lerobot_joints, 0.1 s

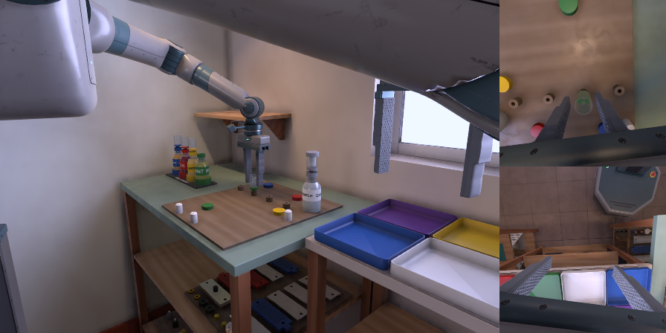R joints 54 51 -47 114 -105 111 -128, 541 -325 252, 0 0 -100, 0 100 0, 128. L joints 83 48 -116 90 85 -59 56, 608 364 65, 0 0 -100, -21 98 0, 52. Torso joints 834. Base. Camera 133 -619 374, 41 88 -23, 90 -43 -3
{"right_j1.pos": 54.4, "right_j2.pos": 50.9, "right_j3.pos": -46.7, "right_j4.pos": 114.5, "right_j5.pos": -105.0, "right_j6.pos": 111.0, "right_j7.pos": -127.6, "right_grip.pos": 100, "left_j1.pos": 83.5, "left_j2.pos": 48.4, "left_j3.pos": -116.0, "left_j4.pos": 89.8, "left_j5.pos": 85.0, "left_j6.pos": -59.0, "left_j7.pos": 56.0, "left_grip.pos": 41, "t1.pos": 833.9, "forward.pos": 0.0, "left.pos": 0.0, "turn_left.pos": 0.0}

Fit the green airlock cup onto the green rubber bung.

{"right_j1.pos": 54.4, "right_j2.pos": 50.9, "right_j3.pos": -46.7, "right_j4.pos": 114.4, "right_j5.pos": -104.9, "right_j6.pos": 111.0, "right_j7.pos": -127.6, "right_grip.pos": 100, "left_j1.pos": 83.5, "left_j2.pos": 48.4, "left_j3.pos": -116.0, "left_j4.pos": 89.7, "left_j5.pos": 85.1, "left_j6.pos": -59.0, "left_j7.pos": 56.0, "left_grip.pos": 21, "t1.pos": 833.9, "forward.pos": 0.0, "left.pos": -0.1, "turn_left.pos": 0.0}
